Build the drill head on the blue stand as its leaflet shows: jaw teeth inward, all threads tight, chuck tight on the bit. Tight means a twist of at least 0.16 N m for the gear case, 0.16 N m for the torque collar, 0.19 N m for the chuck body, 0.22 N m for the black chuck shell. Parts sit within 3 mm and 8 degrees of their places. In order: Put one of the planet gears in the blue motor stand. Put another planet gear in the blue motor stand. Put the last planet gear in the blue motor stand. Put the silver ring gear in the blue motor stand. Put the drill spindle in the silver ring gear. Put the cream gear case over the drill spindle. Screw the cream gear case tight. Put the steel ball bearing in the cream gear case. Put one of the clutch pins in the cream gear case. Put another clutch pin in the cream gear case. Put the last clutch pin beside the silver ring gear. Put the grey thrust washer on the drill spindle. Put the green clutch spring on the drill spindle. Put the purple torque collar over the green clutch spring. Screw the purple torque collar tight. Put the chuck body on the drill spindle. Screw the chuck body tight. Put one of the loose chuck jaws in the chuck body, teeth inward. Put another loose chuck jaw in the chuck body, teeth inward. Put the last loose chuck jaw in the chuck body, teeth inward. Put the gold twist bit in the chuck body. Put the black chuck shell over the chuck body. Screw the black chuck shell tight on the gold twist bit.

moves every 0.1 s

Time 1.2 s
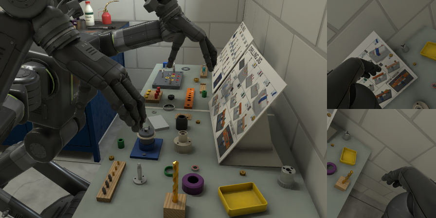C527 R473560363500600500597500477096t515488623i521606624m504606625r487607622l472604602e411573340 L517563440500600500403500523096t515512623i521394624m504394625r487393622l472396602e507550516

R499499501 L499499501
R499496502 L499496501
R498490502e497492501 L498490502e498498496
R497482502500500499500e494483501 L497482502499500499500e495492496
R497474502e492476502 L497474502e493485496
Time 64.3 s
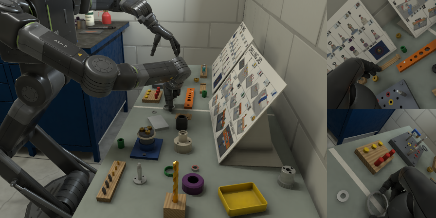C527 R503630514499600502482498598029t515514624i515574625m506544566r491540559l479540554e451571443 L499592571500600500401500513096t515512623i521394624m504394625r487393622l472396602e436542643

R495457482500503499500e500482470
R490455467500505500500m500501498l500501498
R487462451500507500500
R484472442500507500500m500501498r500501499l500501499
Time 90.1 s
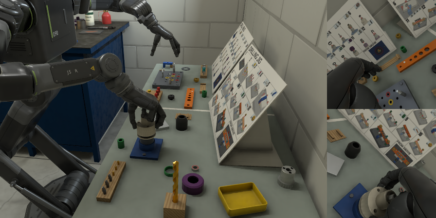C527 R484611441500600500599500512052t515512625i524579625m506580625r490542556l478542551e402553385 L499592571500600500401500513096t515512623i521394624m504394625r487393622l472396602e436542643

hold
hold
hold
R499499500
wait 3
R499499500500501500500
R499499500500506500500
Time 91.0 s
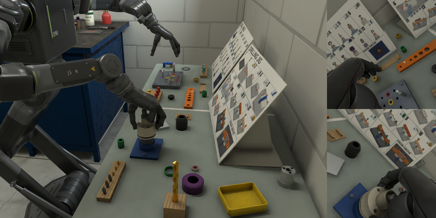C527 R484611441500600500599500511052t515513625i524579626m506580625r490543556l478542550e402553385 L499592571500600500401500513096t515512623i521394624m504394625r487393622l472396602e436542643

R499499500500513500500
R499499500500523500500
R500499500500532500500
R500499500500543500500
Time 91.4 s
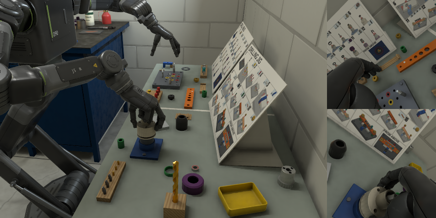C527 R484611441500600500598500479052t515513625i524579626m507580625r490543556l478542550e405557387 L499592571500600500401500513096t515512623i521394624m504394625r487393622l472396602e436542643

R500499500500550500500
R500499499500553500500e538525528
R500499499500554500500
R499499499499548500500
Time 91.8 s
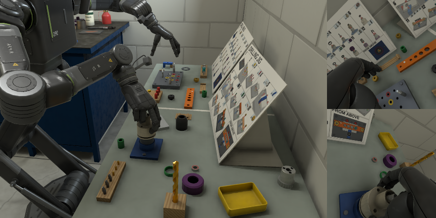C527 R484611441500600501562500421052t516513625i524579626m507580625r490543556l478542550e418566397 L499592571500600500401500513096t515512623i521394624m504394625r487393622l472396602e436542643

R499499500500542501500e533503524
R499499500500536501500e535477514
R499499499499523501500e526472505
R499499499499510500500
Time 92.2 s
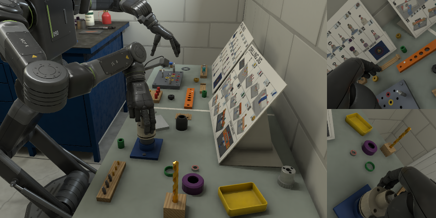C527 R484612441500600500526500403052t516513625i524579626m507580625r490543556l478542550e430562403 L500592571500600500401500513096t515512623i521394624m504394625r487393622l472396602e436542643

hold
hold
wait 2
R499499499500499500500t501515498i499493499m500492498
R499499499500496500500t500504500i500498500m500498500e500492497
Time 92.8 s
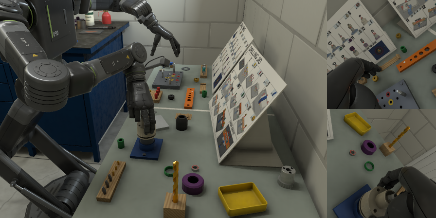C527 R484612441500600500526500403052t516513625i524579626m507580625r490543556l478542550e430562403 L499592571500600500401500513096t515512623i521394624m504394625r487393622l472396602e436542643

R499499500500490500500t500499500i500501500m500501500e498485492
R499499500500481500500t500499500i500502500m500502500
R499499500500464500500t500499500i500502500m500502500
R499499500501450500500t499498500i500502500m500502500
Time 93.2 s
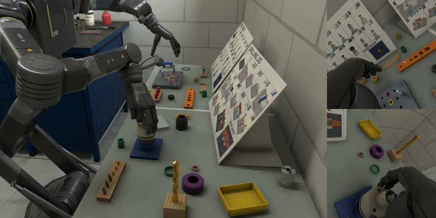C527 R484612441500600500549500413056t516510625i524582626m506582625r490543556l478542550e427557398 L499592571500600500401500513096t515512623i521394624m504394625r487393622l472396602e435542643

R499499500500441500500t499494500i500506500m500506500r500499502l500499501
R499499500500439500500t499495500r500498504l500499503
R499499501500438499500r501497505l501498506
R499498501501439499500r500499506l501499504
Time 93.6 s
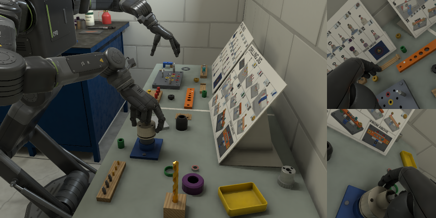C527 R484612441499600499596501473067t515505625i524587626m506588625r490541560l478540554e411550387 L499592571500600500401500513096t515512623i521394624m504394625r487393622l472396602e435542643

R499498501501445499500t500500499e474474486
R499498500501452499500t500501500r500500504l500500502e487469491
R500498500501457500500r500500502e497470495
R500498499501461500500r500500502e503476499
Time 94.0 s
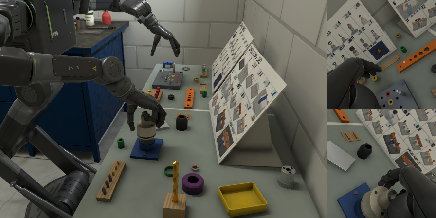C527 R483612442499600499592501539067t515506625i524587626m506588625r490540565l478540557e405540384 L499592571500600500401500513096t515512623i521394624m504394625r487393622l472396602e436542643

R501498499501465500500l500500502
R500499499501466499500
R500499500501465500500l501500501
R499499500500462500500l501500501
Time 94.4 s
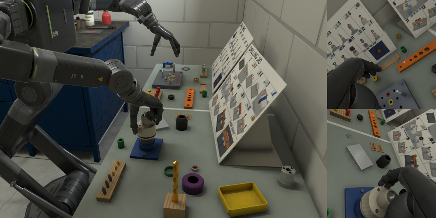C527 R483612441500600499565501576066t515506625i524587626m506588625r490541566l478540559e407537384 L499592571500600500401500513096t515512623i521394624m504394625r487393622l472396602e436542643

R500498501501460500500l501499501
R499499501501455500500
R499499500501447500500e535508517
R499499500500441499500
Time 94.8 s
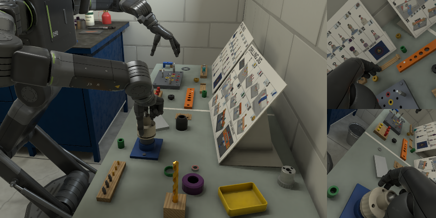C527 R483612441500600500512500599066t515506625i524587626m506588625r490540566l479539560e416541388 L499592571500600500401500513096t515512623i521394624m504394625r487393622l472396602e436542643

R500499500500439499500
R499499500499439500500e546503532
R499499499499439500500
R500499499499438500500
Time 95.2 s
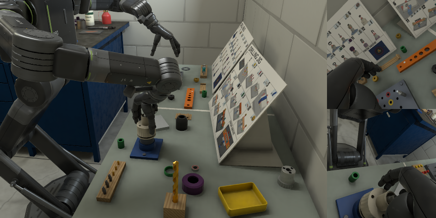C527 R483611441501600501437500578066t515506625i524587626m506588625r490540566l479539560e433542399 L500592571500600500401500513096t515512623i521394624m504394625r487393622l472396602e436542643

R499500499499438500500e536497534
R499500499498439500500
R500498497498439499500
R500499498499451500500e514493517
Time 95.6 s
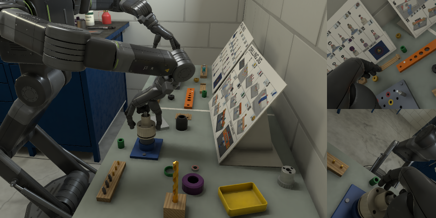C527 R483612441500600501400500508066t515506625i524587626m506588625r490540566l479539560e444541410 L500592571500600500401500513096t515512623i521394624m504394625r487393622l472396602e436542643

R500499498499473500500
hold
hold
hold
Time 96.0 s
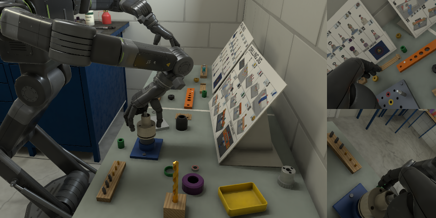C527 R483612441500600501401500484066t515506625i524587626m506588625r490540566l479539560e446539412 L499592571500600500401500513096t515512623i521394624m504394625r487393622l472396602e435542643

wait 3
R499499499
hold
hold
R499499499t500503500i500496500m500495500
hold
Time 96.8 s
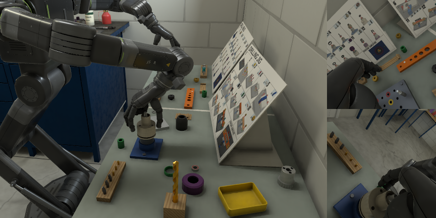C527 R483612441500600500401500484065t515507625i524587626m506587625r490540566l479539560e446539412 L499592571500600500401500513096t515512623i521394624m504394625r487393622l472396602e435542643

Rt500503500i500496500m500495500
Rt500503500i500495500m500495500
Rt500503500i500495500m500495500
Rt500498500i500495500m500495500
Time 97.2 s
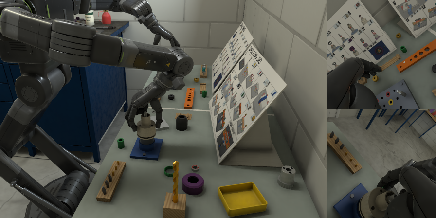C527 R483612441500600500401500484056t515509625i524580626m506580625r490540566l479539560e446539412 L499592571500600500401500513096t515512623i521394624m504394625r487393622l472396602e435542643

Ri500495500m500498500
Ri500495500m500500499
R499499500500503500500t500502500i500499500m500498500
R500499500500508500500t500508499i499497499m500496499r500500499l500500498
R500499500500517500500t500514499i499494499m500493499r500500497
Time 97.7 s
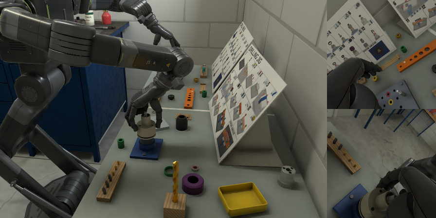C527 R483611441500600500401500488054t515509625i524578626m506579625r490540566l479539559e446540412 L499592571500600500401500513096t515512623i521394624m504394625r487393622l472396602e435542643

R499499500500527500500t501514499i499493499m500492498l501500497
R499499500500539499500t501514499i499490499m500490498r500500497
R499499501500549499500r500500497l501501497e483503480
R499499500500555499500t501514499m499490498
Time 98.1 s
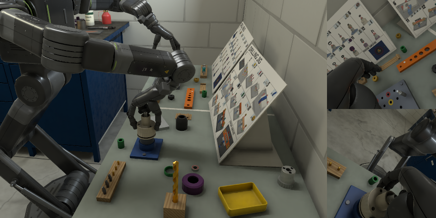C527 R483612441500600500406500535052t515510624i524577625m507578625r490540562l479539556e441542407 L499592571500600500401500513096t515512623i521394624m504394625r487393622l472396602e436542643

R500499500500558500500r500500497l500500498
R500499499501559500500r500500497l500500498e465500468
R500499499501559499500
R500499499500559499500r500501498l500501498
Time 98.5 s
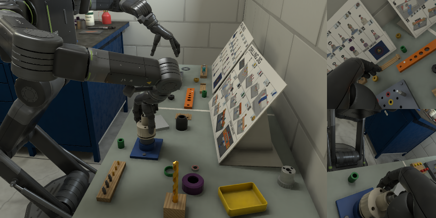C527 R483612441499600500457500590052t515511624i524577626m506578625r490540559l479540553e429542396 L499592571500600500401500513096t515512623i521394624m504394625r487393622l472396602e435542643

R500499499500559499500e454495471
R500499498500557499500
R500499498500552499500r499501498l500501499e463488481
R500500498500548499500e473485487
